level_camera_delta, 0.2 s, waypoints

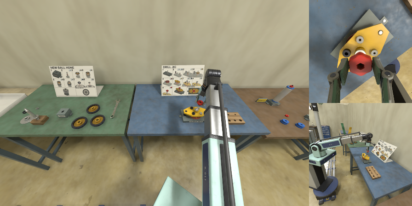R 350 550 556, 0 100 0, 72 0 -69, 46. Base. Camera 716, 0 71 70, 100 0 0

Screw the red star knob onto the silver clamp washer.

R490518490500495501491 B500500500
